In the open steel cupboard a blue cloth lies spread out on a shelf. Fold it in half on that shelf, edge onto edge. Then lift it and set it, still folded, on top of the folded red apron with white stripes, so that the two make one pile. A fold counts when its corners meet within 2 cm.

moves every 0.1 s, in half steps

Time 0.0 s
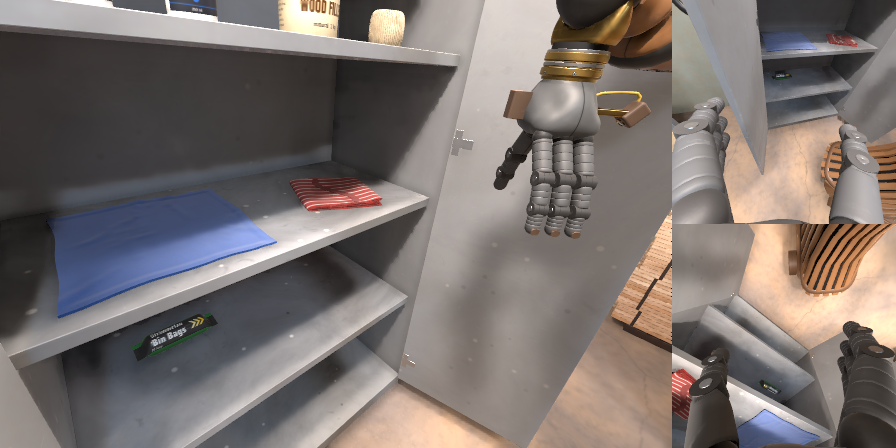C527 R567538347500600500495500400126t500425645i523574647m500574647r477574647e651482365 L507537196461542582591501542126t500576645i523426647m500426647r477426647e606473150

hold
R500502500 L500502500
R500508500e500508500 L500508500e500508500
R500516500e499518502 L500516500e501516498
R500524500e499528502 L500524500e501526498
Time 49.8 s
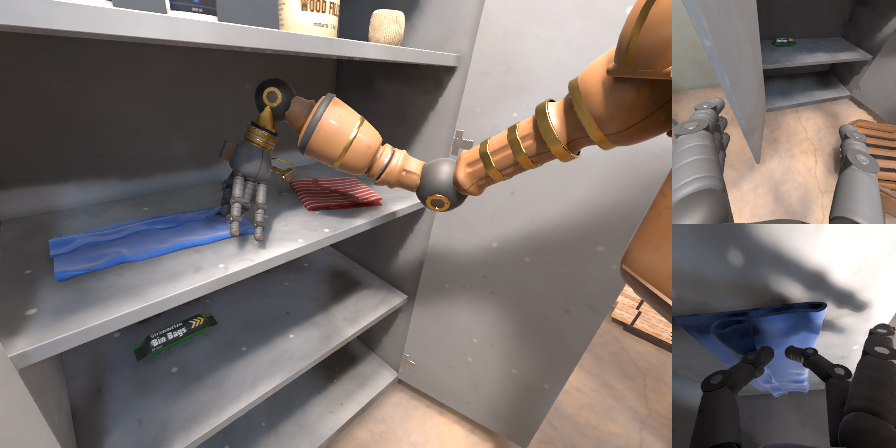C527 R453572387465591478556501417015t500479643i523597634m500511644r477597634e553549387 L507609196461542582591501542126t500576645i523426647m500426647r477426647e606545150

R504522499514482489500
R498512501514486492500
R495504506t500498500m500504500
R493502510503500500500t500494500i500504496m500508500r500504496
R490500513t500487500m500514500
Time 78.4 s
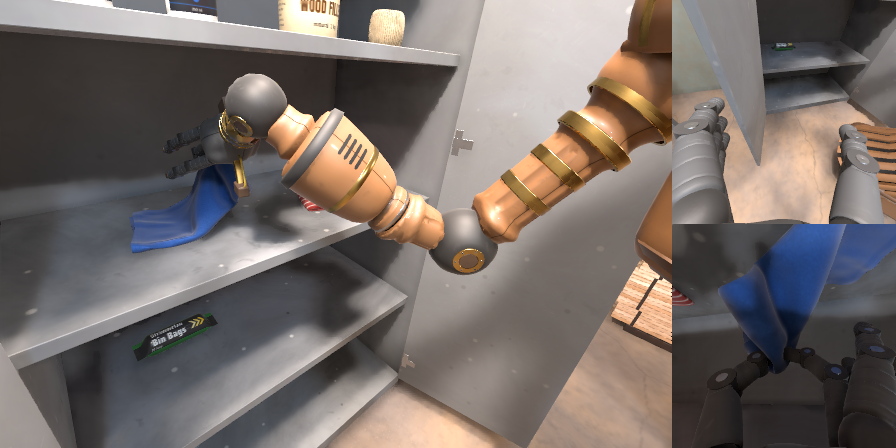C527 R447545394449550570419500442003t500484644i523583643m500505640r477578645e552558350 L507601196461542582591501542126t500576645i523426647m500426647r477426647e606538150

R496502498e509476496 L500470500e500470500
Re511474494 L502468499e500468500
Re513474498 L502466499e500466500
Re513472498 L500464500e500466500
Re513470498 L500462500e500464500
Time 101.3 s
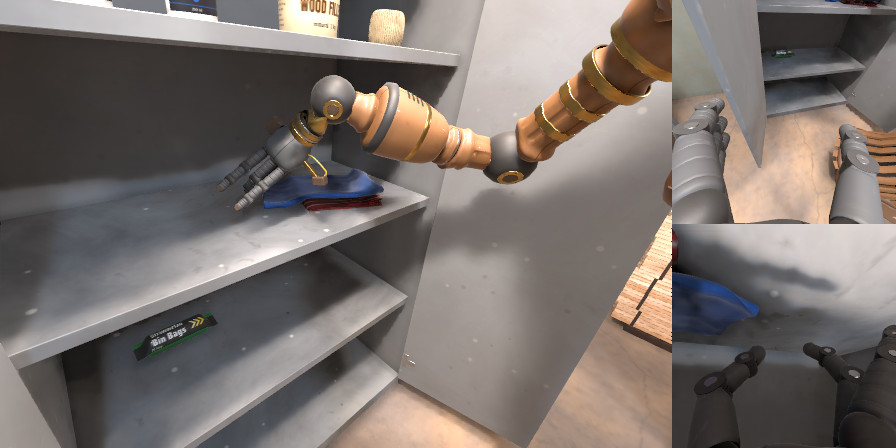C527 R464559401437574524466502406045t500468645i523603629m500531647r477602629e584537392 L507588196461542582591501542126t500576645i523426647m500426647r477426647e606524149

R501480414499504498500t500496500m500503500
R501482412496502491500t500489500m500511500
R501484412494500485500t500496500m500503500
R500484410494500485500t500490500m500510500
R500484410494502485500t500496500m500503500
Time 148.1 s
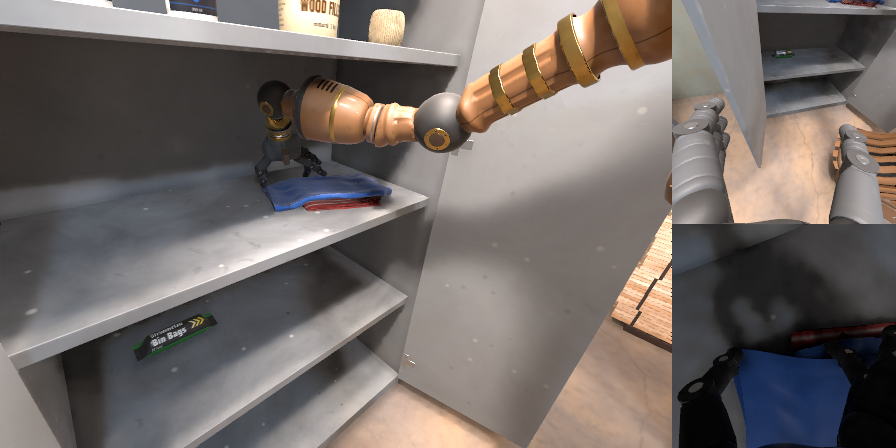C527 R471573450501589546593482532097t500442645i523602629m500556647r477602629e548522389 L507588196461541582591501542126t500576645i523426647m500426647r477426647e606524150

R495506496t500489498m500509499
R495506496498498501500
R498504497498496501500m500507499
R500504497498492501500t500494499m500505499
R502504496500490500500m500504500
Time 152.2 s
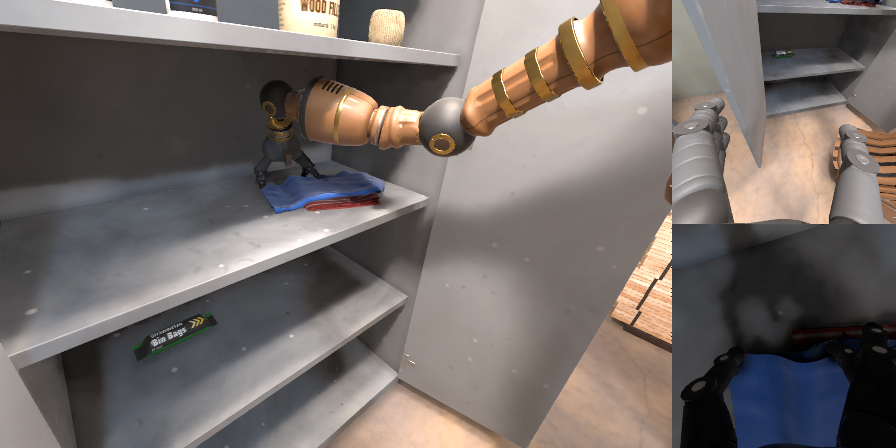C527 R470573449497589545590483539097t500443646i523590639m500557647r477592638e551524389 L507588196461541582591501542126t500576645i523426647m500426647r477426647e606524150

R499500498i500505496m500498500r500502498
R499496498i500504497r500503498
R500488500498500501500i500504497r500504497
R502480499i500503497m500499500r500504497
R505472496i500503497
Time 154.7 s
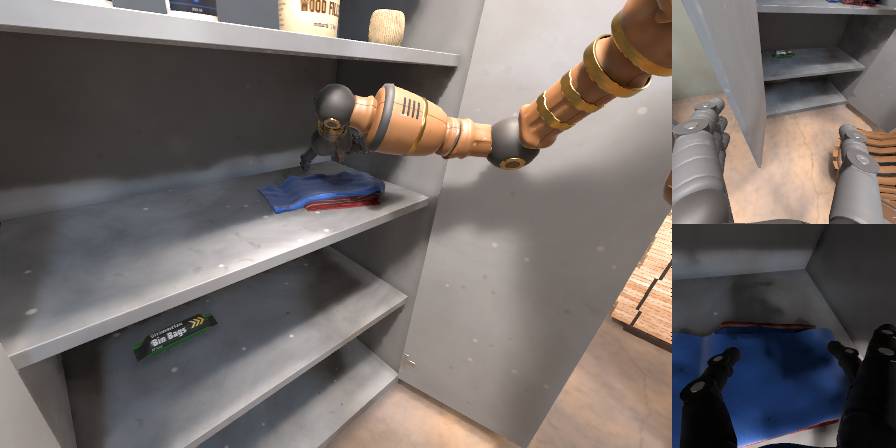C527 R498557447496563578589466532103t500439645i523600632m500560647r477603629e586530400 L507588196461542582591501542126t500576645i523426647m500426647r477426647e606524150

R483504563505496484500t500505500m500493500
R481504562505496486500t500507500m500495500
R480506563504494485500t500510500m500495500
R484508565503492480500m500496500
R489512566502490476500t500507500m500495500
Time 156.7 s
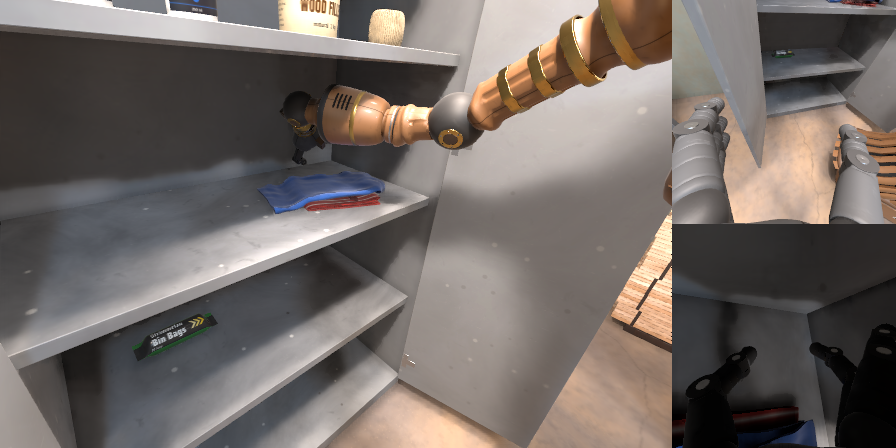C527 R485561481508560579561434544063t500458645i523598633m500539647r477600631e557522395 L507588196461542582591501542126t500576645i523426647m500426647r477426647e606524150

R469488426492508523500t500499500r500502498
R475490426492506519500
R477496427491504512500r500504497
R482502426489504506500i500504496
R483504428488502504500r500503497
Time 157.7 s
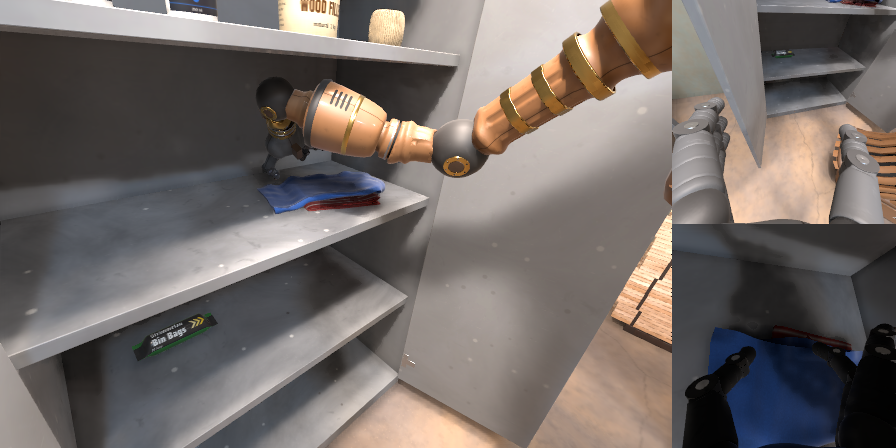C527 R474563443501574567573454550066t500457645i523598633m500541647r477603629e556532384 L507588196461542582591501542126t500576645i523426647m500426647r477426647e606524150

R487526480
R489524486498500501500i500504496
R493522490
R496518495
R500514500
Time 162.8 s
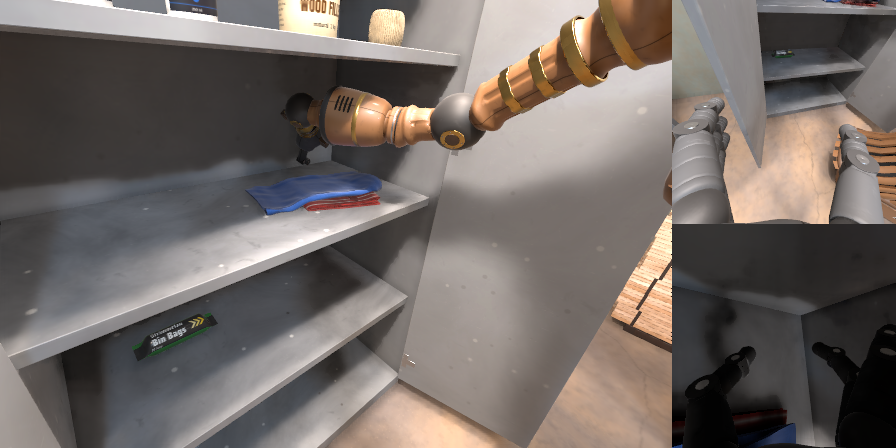C527 R487560483509556582550426545066t500457645i523601631m500541647r477603629e558522396 L507588196461542582591501542126t500576645i523426647m500426647r477426647e606524150

R459484443510480483500
R459484443510482480500
R459484446510482480500
R458486444510480480500
R459488443510480477500
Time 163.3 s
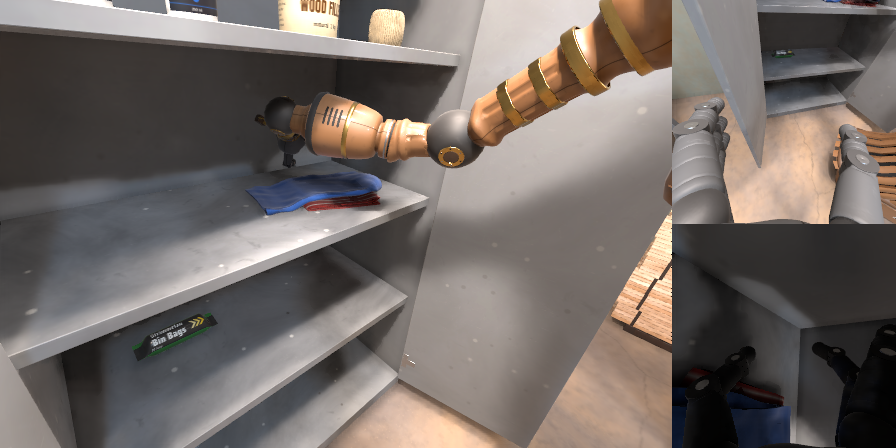C527 R476556468503547588527415545066t500457645i523601631m500541647r477603629e555528388 L507588196461542582591501542126t500576645i523426647m500426647r477426647e606524150

R458494444511478472500
R456498445513474468500
R457500443513474468500
R457500443513476468500
R457500443515476466500
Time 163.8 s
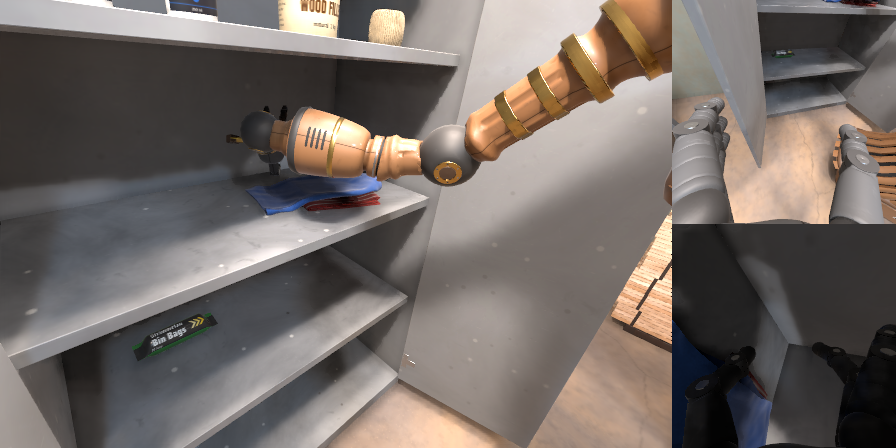C527 R463555452495537593490407536066t500457645i523601631m500541647r477603629e550533376 L507588196461542582591501542126t500576645i523426647m500426647r477426647e606524150

R457500443516476465500
R457502447515476461500
R460506450514476459500
R461510452516476455500
R461510452517476452500
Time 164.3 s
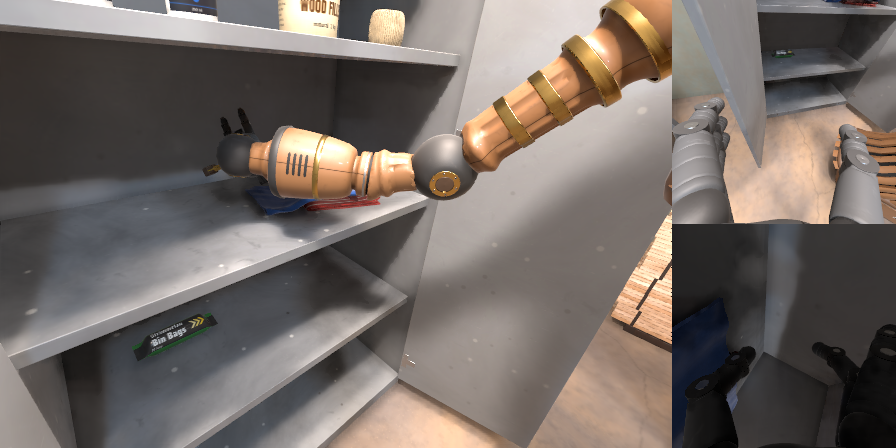C527 R452557438486526595448416515066t500457645i523601631m500541647r477603629e544535365 L507588196461542582591501542126t500576645i523426647m500426647r477426647e606524150

R459510453517476452500
R461512452519478453500
R462512453519478453500
R465508457519480456500
R478506474512488473500
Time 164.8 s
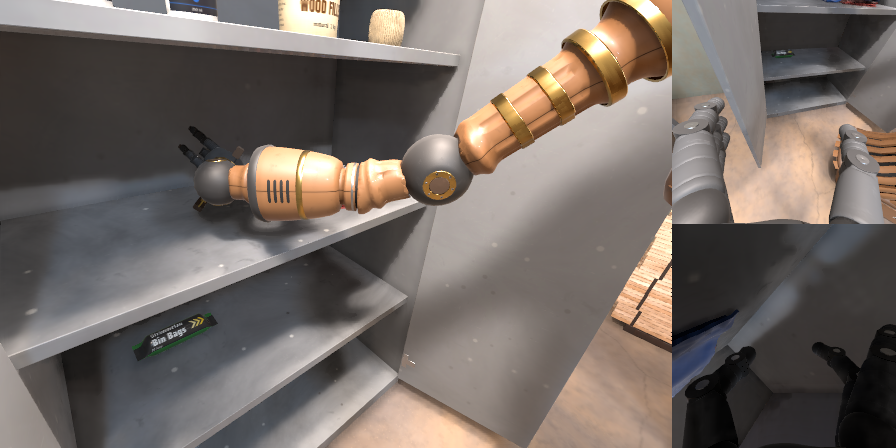C527 R442560426477518596417446490066t500457645i523601631m500541647r477603629e539533356 L507588196461542582591501542126t500576645i523426647m500426647r477426647e606524150

R493502490
hold
hold
hold
hold
R500500510492506509500
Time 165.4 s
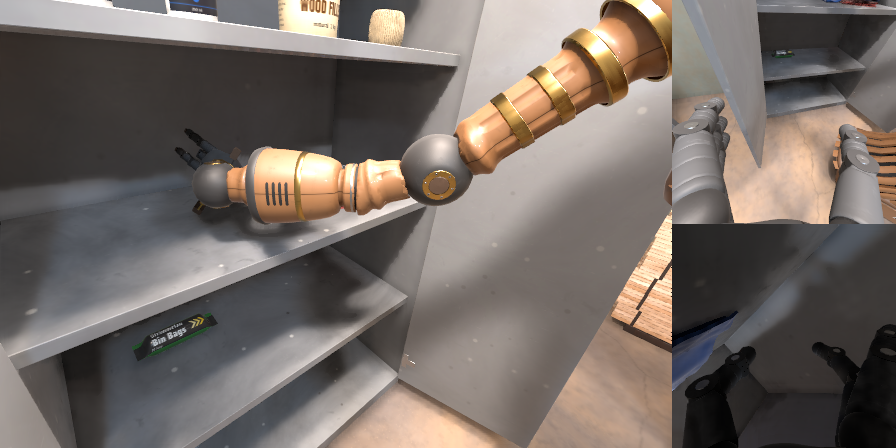C527 R441560425476517596416446489066t500457645i523601631m500541647r477603629e538533355 L507588196461542582591501542126t500576645i523426647m500426647r477426647e606524150

R503498520482512519500
R504496525478514521500
R502498523478514521500
R502496523480514523500
R505498524478512524500
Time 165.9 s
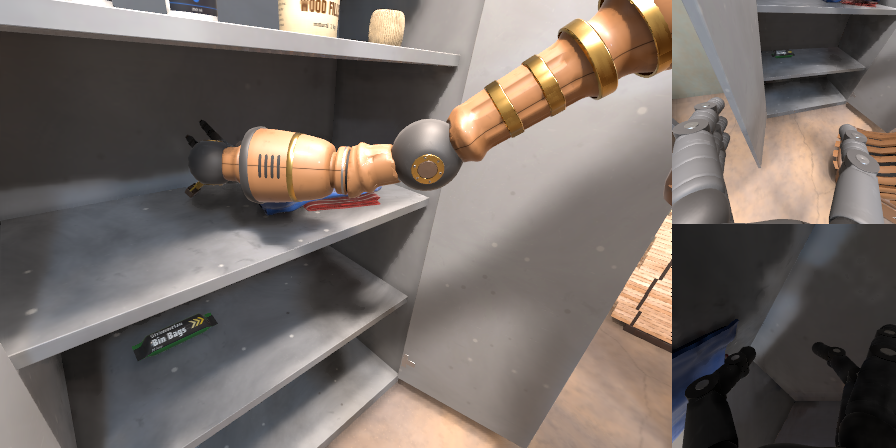C527 R442559431483531594428431510066t500457645i523601631m500541647r477603629e535528359 L507588196461542582591501542126t500576645i523426647m500426647r477426647e606524150

R504498525477512522500
R504498525478514521500
R505498524478514521500
R506502521478514521500
R506504521480516520500
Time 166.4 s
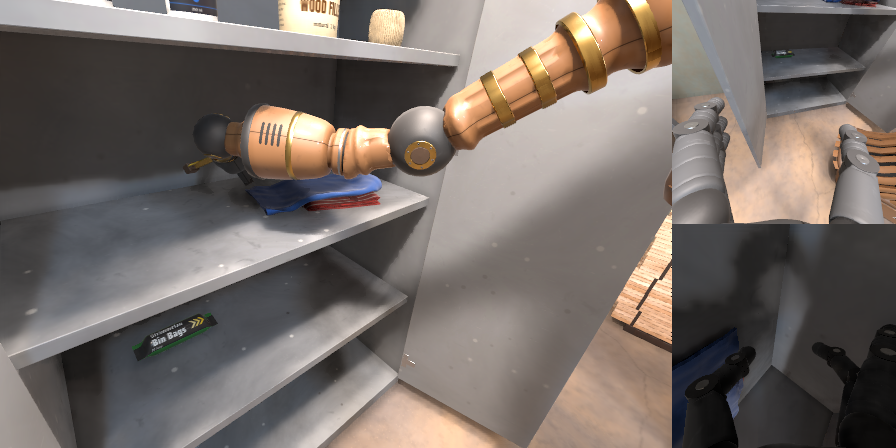C527 R443560437486545588444423531066t500457645i523601631m500541647r477603629e534525365 L507588196461542582591501542126t500576645i523426647m500426647r477426647e606524150

R507510520480518520500
R509514518480518520500
R509514518483518520500
R509516518482520519500
R510514517482518519500
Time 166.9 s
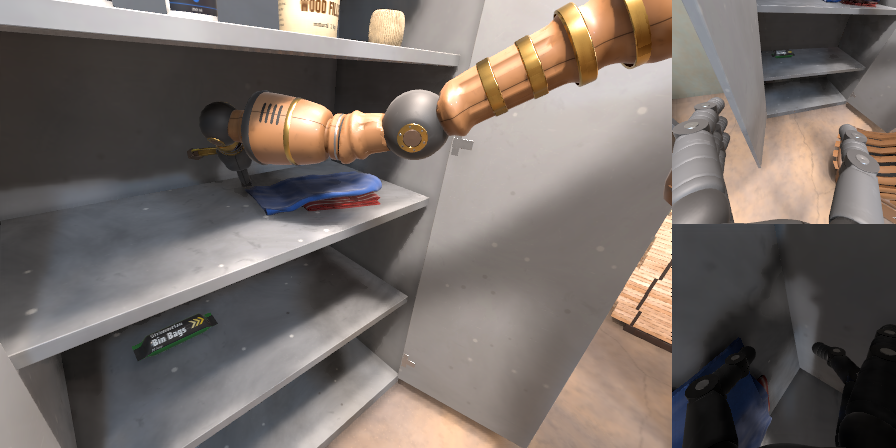C527 R446564443492559580469422555066t500457645i523601631m500541647r477603629e531520369 L507588196461542582591501542126t500576645i523426647m500426647r477426647e606524150

R506506511488510511500
R502504503495504504500
hold
hold
R500504500
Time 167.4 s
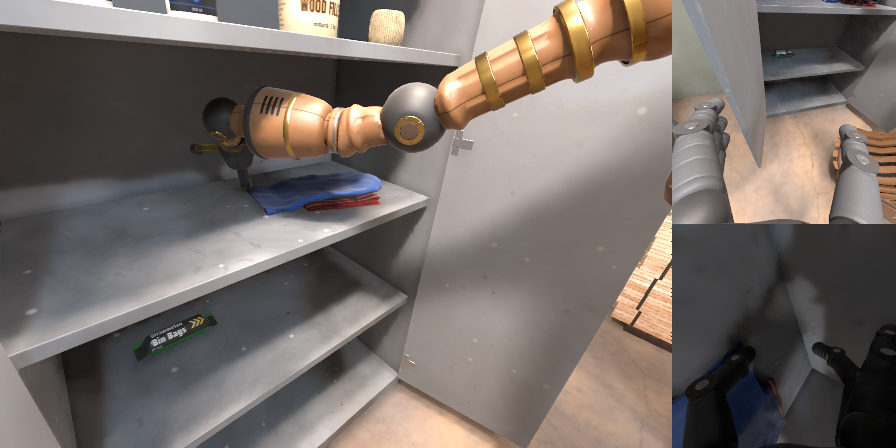C527 R446565444492563577476424560066t500457645i523601631m500541647r477603629e531518371 L507588196461542582591501542126t500576645i523426647m500426647r477426647e606524150

R500512500
R499514498
R499510498
R500506497
R505504496
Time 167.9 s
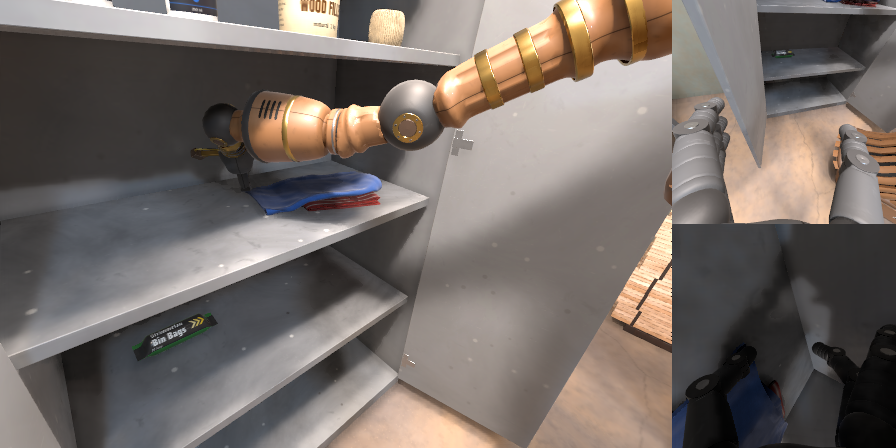C527 R446568444492563577476424560065t500458645i523601631m500541647r477603629e530518370 L507588196461542582591501542126t500576645i523426647m500426647r477426647e606524150

R506502495t500499500
R508500494t500498500
R508502494
R508500494t500497500
R505500496
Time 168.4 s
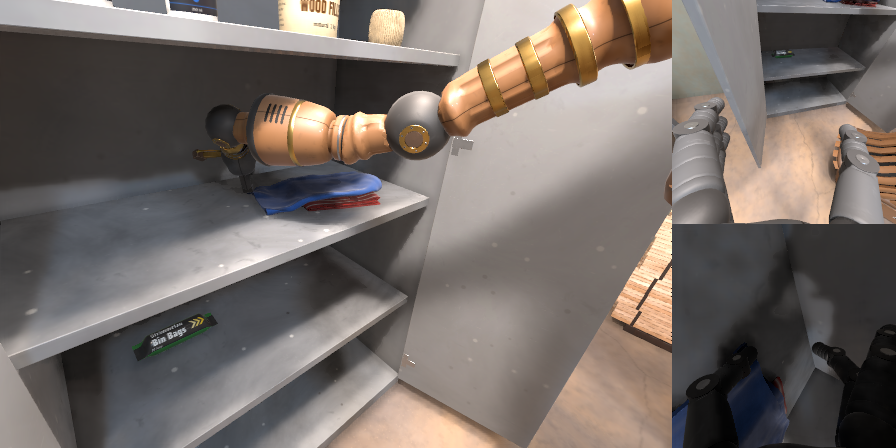C527 R448568442492563577476424560064t500459645i523601631m500541647r477603629e533521370 L507588196461542582591501542126t500576645i523426647m500426647r477426647e606524150

Rt500496500
hold
hold
R500492500t500496500
R500482500502498499500
R499478498503496498500t500496500
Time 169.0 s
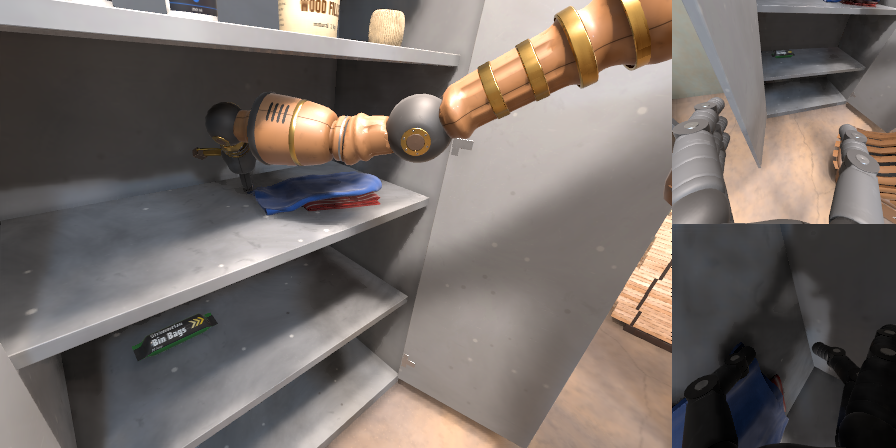C527 R448566442492563577476424560067t500456645i523601631m500541647r477603629e534522370 L507588196461542582591501542126t500576645i523426647m500426647r477426647e606524150

R498478494507494492500t500500501
R495482486512488486500t500502500
R491486482518482481500
R490488480522480479500
R491488482522478479500
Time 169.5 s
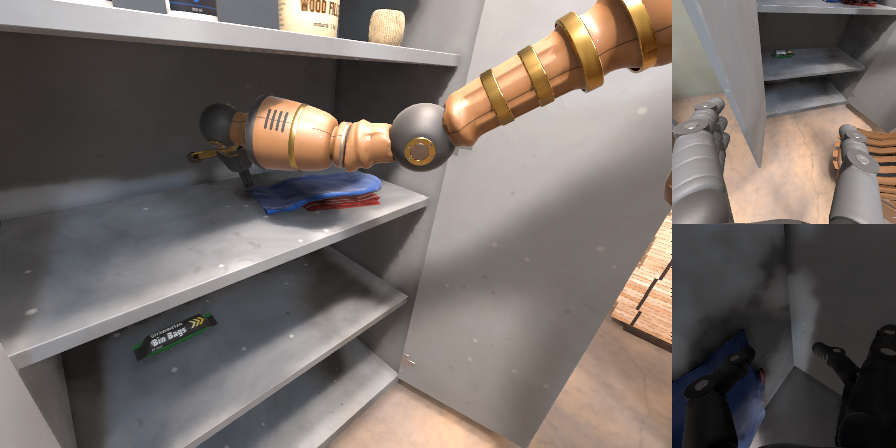C527 R446562438490554584458421546066t500457645i523601631m500541647r477603629e535525367 L507588196461542582591501542126t500576645i523426647m500426647r477426647e606524150

R491488482520478477500
R491490482520480477500
R492492479522482479500
R493498478523484478500
R493500478525486476500
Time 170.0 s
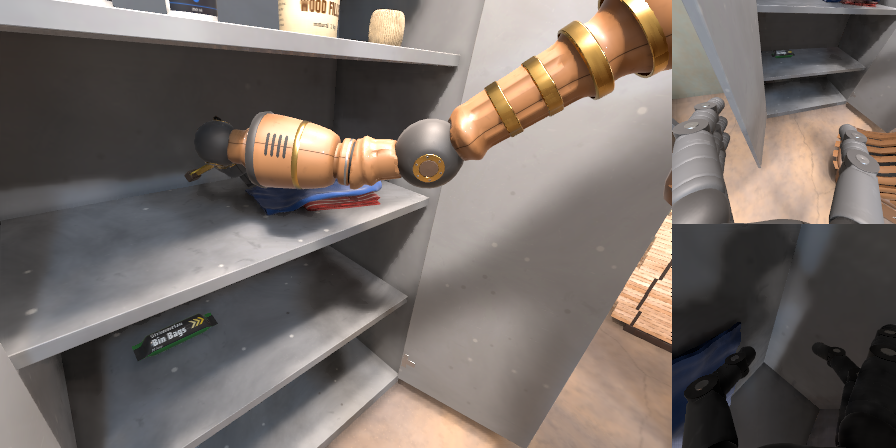C527 R444559433484541590437425523066t500457645i523601631m500541647r477603629e537529361 L507588196461542582591501542126t500576645i523426647m500426647r477426647e606524150

R493502478525486476500
R493502478523486478500
R493500478523486478500
R496500478525486476500
R496502481523488478500
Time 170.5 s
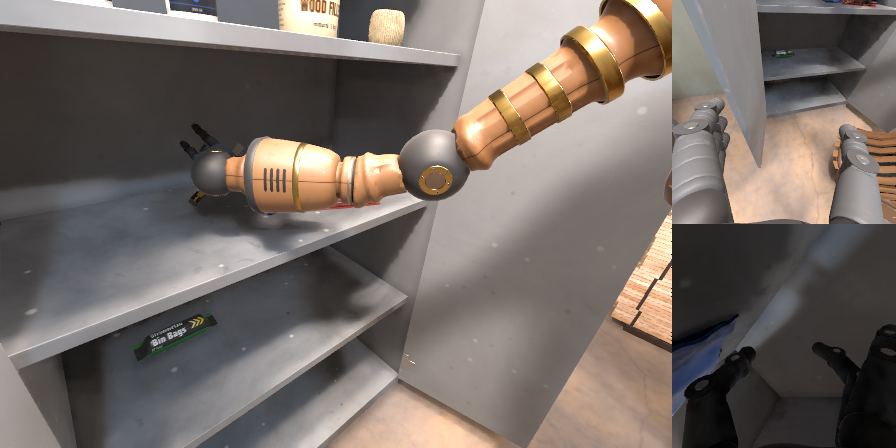C527 R442559427478522595419441495066t500457645i523601631m500541647r477603629e538532356 L507588196461542582591501542126t500576645i523426647m500426647r477426647e606524150

R496502488515492486500
hold
hold
hold
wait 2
R503498500
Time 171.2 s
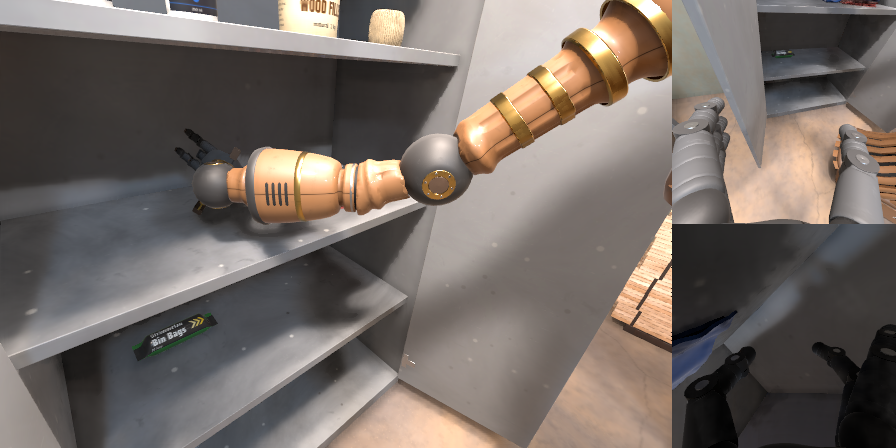C527 R441560425476517596416447489066t500457645i523601631m500541647r477603629e538533355 L507588196461542582591501542126t500576645i523426647m500426647r477426647e606524150

hold
hold
hold
R517496490489506508500
R534492479477512520500
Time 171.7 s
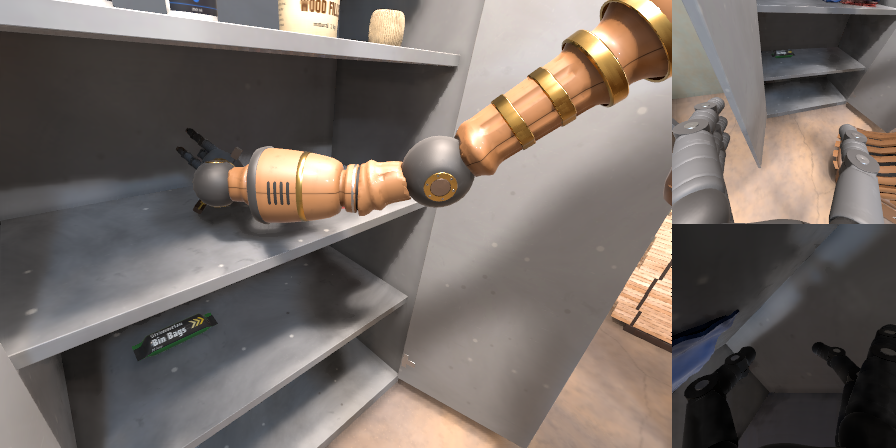C527 R443559425477520595417444492066t500457645i523601631m500541647r477603629e540534355 L507588196461542582591501542126t500576645i523426647m500426647r477426647e606524150

R541492474472512523500
R541492474474512522500
R540494477474514522500
R538496481474516522500
R536500488474518522500
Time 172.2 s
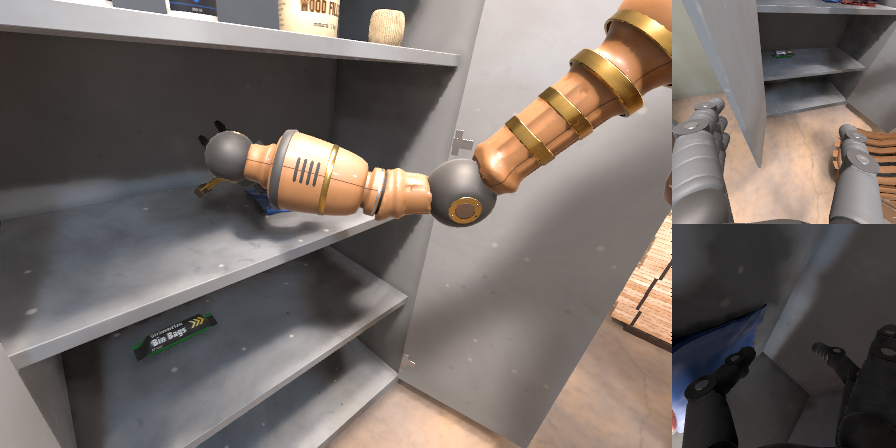C527 R454558418482539590432429518066t500457645i523601631m500541647r477603629e549541355 L507588196461542582591501542126t500576645i523426647m500426647r477426647e606524150

R534504492476518521500
R532506496474518519500
R534508499474520519500
R533508500474520519500
R530508500478518517500
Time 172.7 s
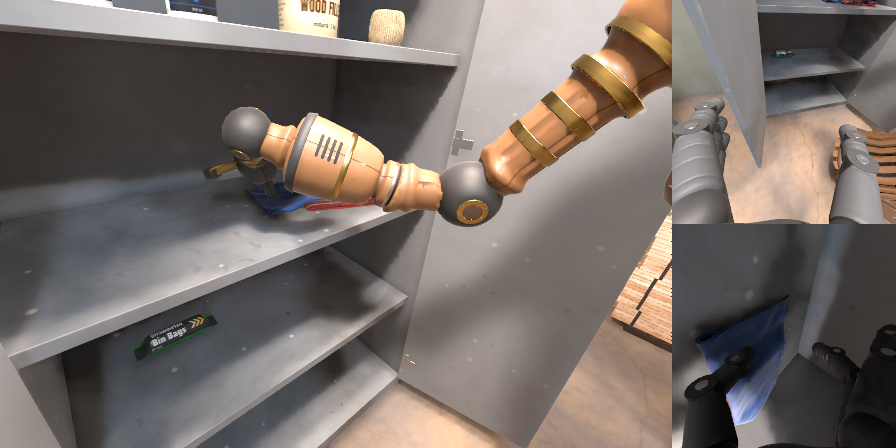C527 R463560417488557581452425546066t500457645i523601631m500541647r477603629e554543360 L507588196461542582591501542126t500576645i523426647m500426647r477426647e606524150

R518504501486510511500
R507500500495504504500
hold
hold
R499510496
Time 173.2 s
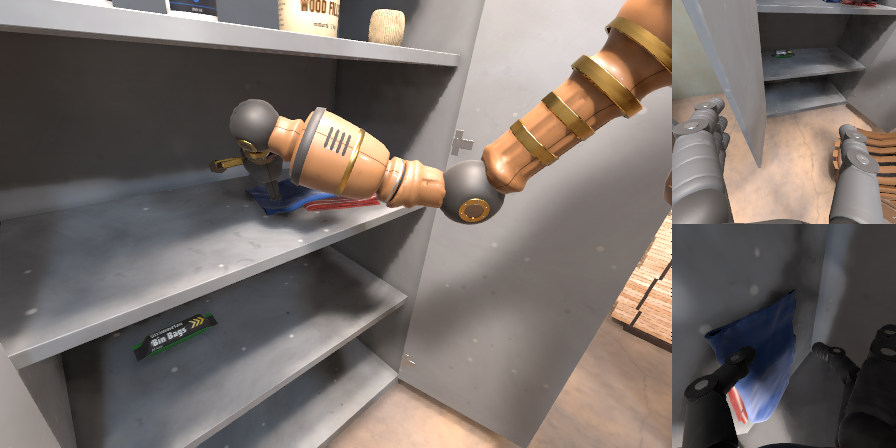C527 R466561416489561578458426552066t500457645i523601631m500541647r477603629e555543362 L507588196461542582591501542126t500576645i523426647m500426647r477426647e606524150

R500520493
R500522493
R498516494
R499514496
R502512499
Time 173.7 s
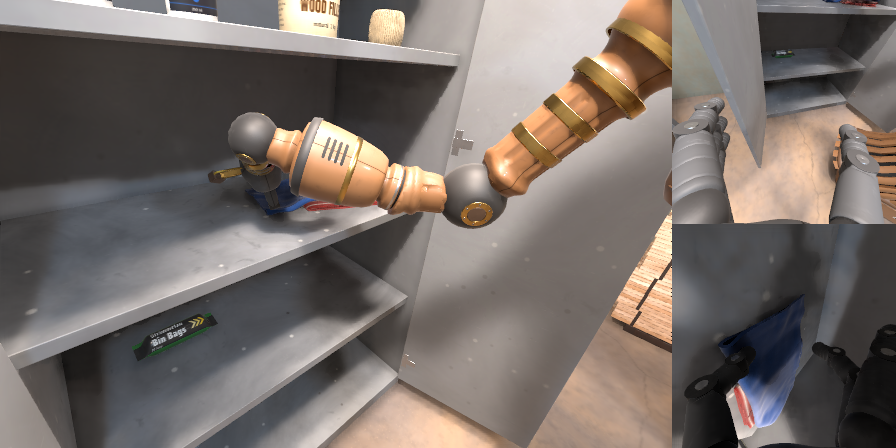C527 R465566415489561578458426552066t500457645i523601631m500541647r477603629e556544360 L507588196461542582591501542126t500576645i523426647m500426647r477426647e606524150

hold
hold
hold
R502500499
R503502498
R505502496
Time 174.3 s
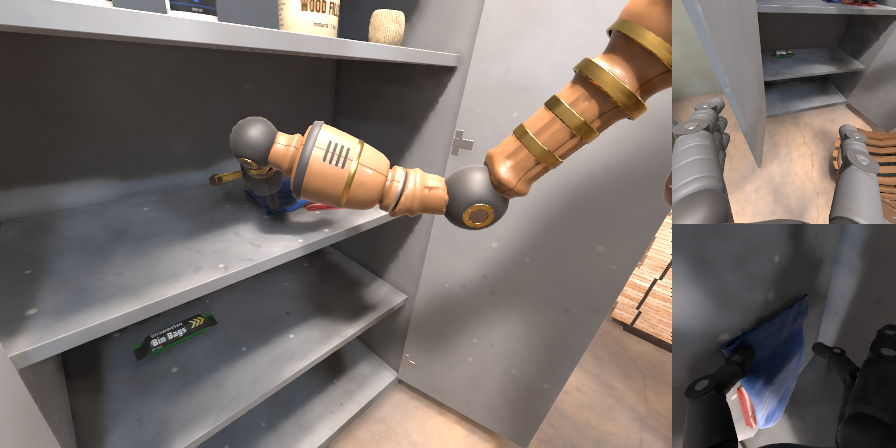C527 R466567414489561578458426552066t500458645i523601631m500541647r477603629e556544360 L507588196461542582591501542126t500576645i523426647m500426647r477426647e606524150

R505500494
R507500492
R507500492
R505500494
R505500494
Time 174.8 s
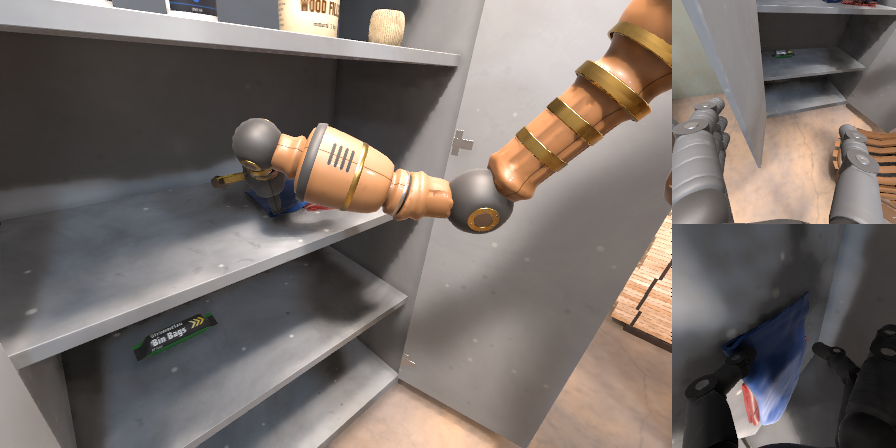C527 R467567413489561578458426552065t500458645i523601631m500541647r477603629e558545359 L507588196461542582591501542126t500576645i523426647m500426647r477426647e606524150

Rt500499501
hold
hold
R500496500t500498500
hold
R502496499
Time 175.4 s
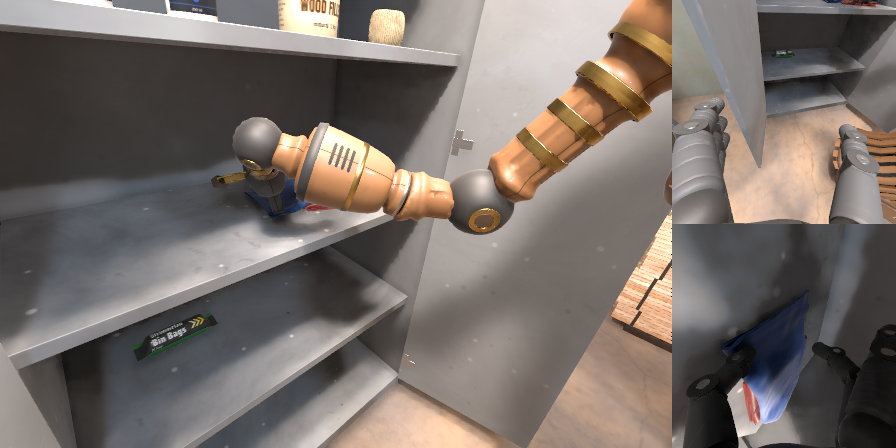C527 R468567412489561578458426552066t500457645i523601631m500541647r477603629e558545359 L507588196461542582591501542126t500576645i523426647m500426647r477426647e606524150

R505498496
R505498494
R505498494
R505500494
R505500494t500500499
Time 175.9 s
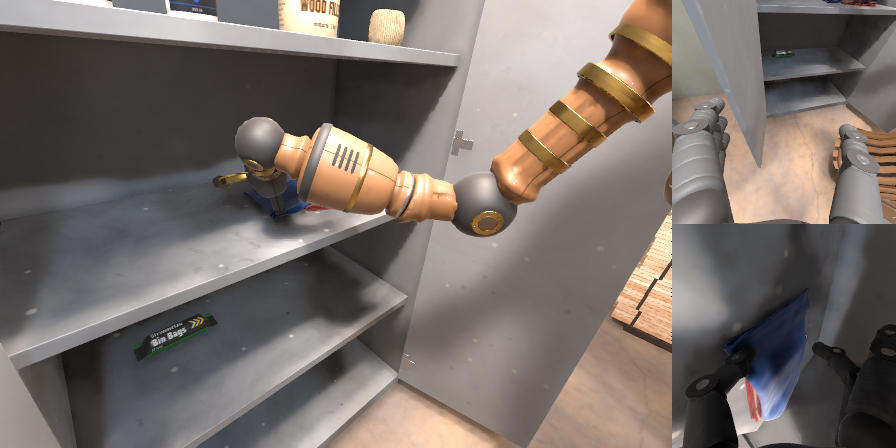C527 R469566411489561578458426552066t500457645i523601631m500541647r477603629e559546358 L507588196461542582591501542126t500576645i523426647m500426647r477426647e606524150

hold
hold
hold
R498492504490496497500t500496501m500504500
R497484510481490494500
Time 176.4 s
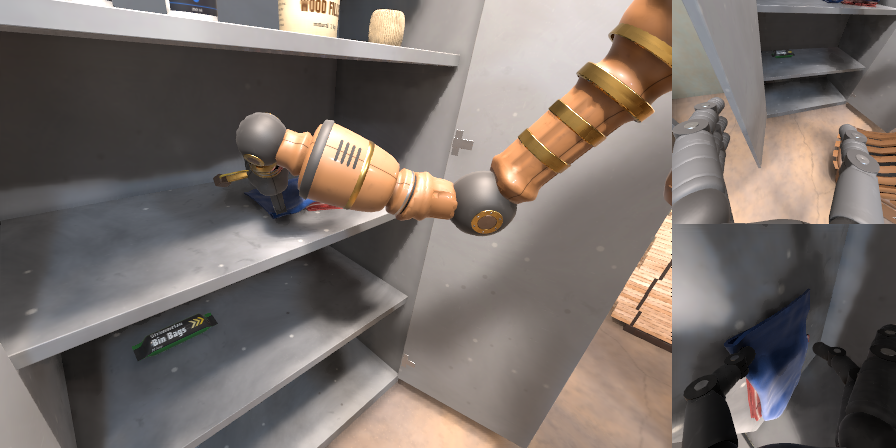C527 R469565411489565575456429555069t500456645i523601631m500542647r477603629e559546359 L507588196461542582591501542126t500576645i523426647m500426647r477426647e606524150

R497478512479488496500t500493500m500507500
R496480511482488499500t500495500
R495488506490492500500
R498496501
hold
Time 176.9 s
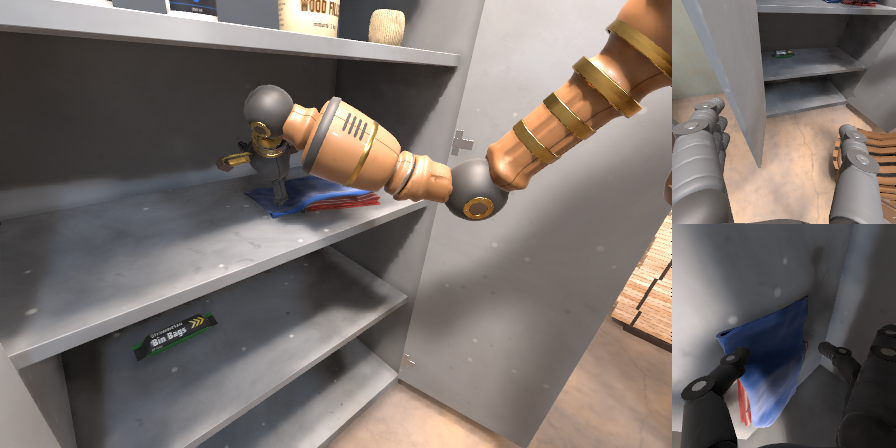C527 R468562412484573567451436558080t500450645i523601631m500548647r477603629e559543367 L507588196461542582591501542126t500576645i523426647m500426647r477426647e606524150

hold
hold
L501502502
R500498500e498508504 L500510500e500510500
Re495516506 L500518500e500518497
Re493520508 L500522500e500524497
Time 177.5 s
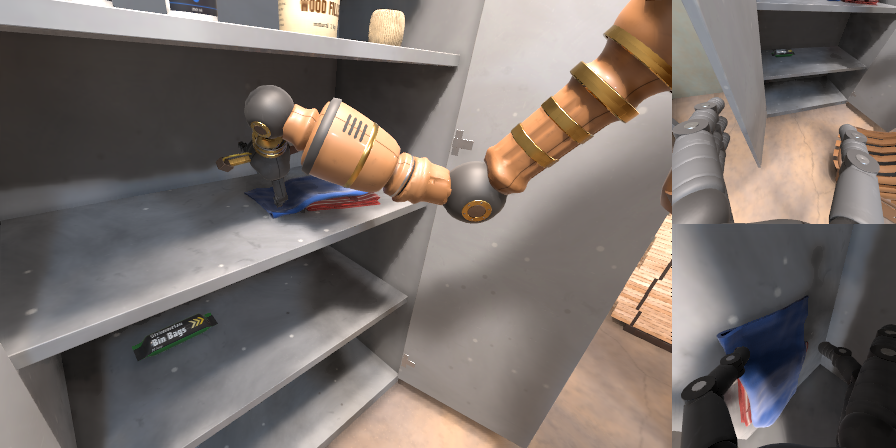C527 R468563412484573567451436558080t500450645i523601631m500548647r477603629e559545367 L507590196461542582591501542126t500576645i523426647m500426647r477426647e606526150

Re490522507 L500526500e499528498
Re490526507 L500532500e499532498
Re489528508 L500536500e500538500
Re489528508 L500538500e500538500
R500498500e486528508 L500540500e500540500
